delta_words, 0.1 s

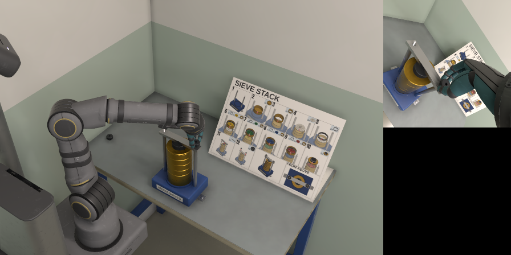R 21 963 1048, 0 100 -1, 33 1 94, 16, tips 14 24 104, 19 51 105, 3 55 105. Base. Camera 1207, 1 65 76, 100 -1 0

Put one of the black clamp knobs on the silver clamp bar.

R right 2 tipaway 1 cw 42 close 15t500525490i498488495m501489496 B500500500
